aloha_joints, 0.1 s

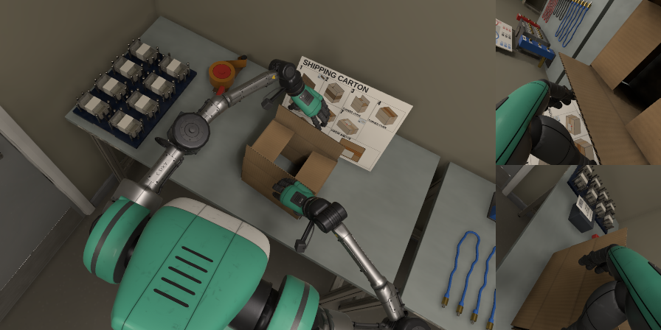R joints 48 68 -43 141 -102 64 160, 355 -113 1064, 30 -6 -95, 18 98 0, 96, tips 15 -12 123, 21 105 125, 4 107 126, -13 107 121, -28 105 102. L joints 101 1 -109 29 -36 66 93, 639 -37 1092, 27 -5 -96, 18 98 0, 96, tips 15 12 123, 21 -105 124, 4 -106 125, -12 -107 122, -28 -104 102. Torso joints 329. Base. Camera -67 -82 2122, 41 12 -91, 44 -90 8
[1.760, 0.014, -1.894, 0.514, -0.626, 1.157, 1.627, 1.00, 0.015, 0.012, 0.123, 0.021, -0.105, 0.124, 0.004, -0.106, 0.125, -0.012, -0.107, 0.122, -0.028, -0.104, 0.102, 0.837, 1.186, -0.755, 2.452, -1.787, 1.121, 2.793, 1.00, 0.015, -0.012, 0.123, 0.021, 0.105, 0.125, 0.004, 0.107, 0.126, -0.013, 0.107, 0.121, -0.028, 0.105, 0.102, 0.329, 0.000, 0.000, 0.000]

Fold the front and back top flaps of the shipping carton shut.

[1.755, 0.008, -1.893, 0.503, -0.626, 1.158, 1.624, 1.00, 0.015, 0.012, 0.123, 0.021, -0.106, 0.124, 0.004, -0.106, 0.125, -0.013, -0.107, 0.122, -0.028, -0.105, 0.103, 0.834, 1.187, -0.757, 2.453, -1.791, 1.118, 2.792, 1.00, 0.015, -0.012, 0.123, 0.021, 0.106, 0.125, 0.004, 0.106, 0.126, -0.013, 0.108, 0.121, -0.028, 0.105, 0.102, 0.329, 0.000, 0.000, 0.000]
